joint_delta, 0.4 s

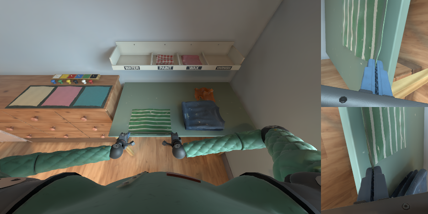R joints 42 43 -107 122 -25 -78 11, 493 -93 798, 80 10 -59, 59 9 81, 2. L joints 20 62 -82 124 -32 -58 5, 493 261 797, 80 -10 -59, -58 10 -81, 2. Torso joints 869. Base. Head 0 52. Camera 134 2 1621, 61 0 -79, 0 -100 0

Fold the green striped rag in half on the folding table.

R562512530537737532438498 L595521488540789499371498 B500500500
